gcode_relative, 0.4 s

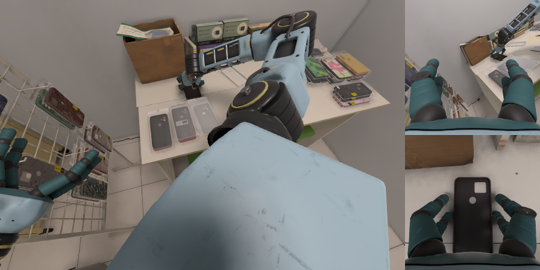R 443 -553 25, 41 -40 -82, -70 -71 0, 79, tips 19 -49 131, 19 47 131, -19 48 131, -19 -47 131. L 392 -19 277, 40 -92 -7, -86 -34 -39, 112, tips 19 66 131, 19 -66 131, -19 -66 131, -19 66 131. Camera 85 -60 539, 25 -44 -86, -87 -50 0

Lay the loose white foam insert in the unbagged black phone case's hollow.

T1 G91 G1 X0.3 Y0.1 Z0.9 A0.0 B0.0 C0.0 S89.1
T1 M100 (thumb) 0.0 -0.9 0.0
T1 M100 (index) 0.0 1.6 0.0
T1 M100 (middle) 0.0 1.6 0.0
T1 M100 (ring) 0.0 -1.7 0.1
T2 G91 G1 X0.6 Y-0.3 Z-0.5
